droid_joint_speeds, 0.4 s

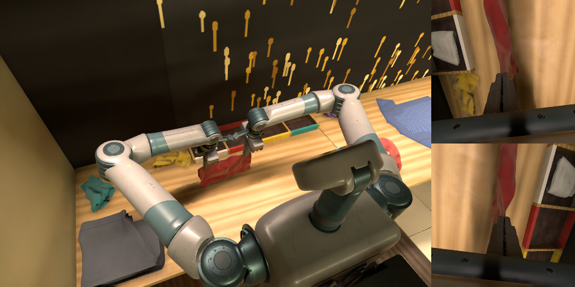R joints 92 30 -98 115 76 -82 -3, 582 -98 163, 21 0 -98, 98 -2 21, 2. L joints 95 29 -103 114 78 -78 -4, 586 95 161, 21 0 -98, -98 1 -21, 2. Torso joints 735. Base. Camera -118 326 1097, 63 -25 -73, -37 -93 -1

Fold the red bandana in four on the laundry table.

[-0.01, 0.00, 0.00, -0.02, -0.03, 0.01, 0.00, 0.98, 0.00, -0.01, -0.01, -0.04, -0.02, 0.01, -0.03, 1.00, 0.000, 0.000, 0.000, 0.000]
